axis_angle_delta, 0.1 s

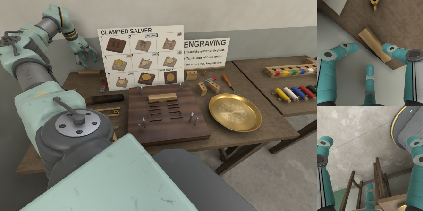R 222 -500 967, 0 0 -100, 0 100 0, 142, tips 0 -82 147, 71 41 147, -71 41 147. L 238 832 895, 16 13 -98, -78 -59 -21, 52, tips 0 34 146, 30 -17 146, -30 -17 147. Base. Head 47 49. Camera 75 58 1289, 45 49 -75, 74 -68 0

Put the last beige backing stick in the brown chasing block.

right position: 0.0 0.0 0.0; index: 0.0 0.0 0.0; middle: 0.0 0.0 0.0
left position: 0.5 0.6 -2.6; rotation: 0.06 -0.11 0.99 9.3; gripper: 5.3; thumb: 0.0 0.0 0.0; index: 0.0 0.0 0.0; middle: -0.1 0.0 0.0
base: 0.0 0.0 0.0
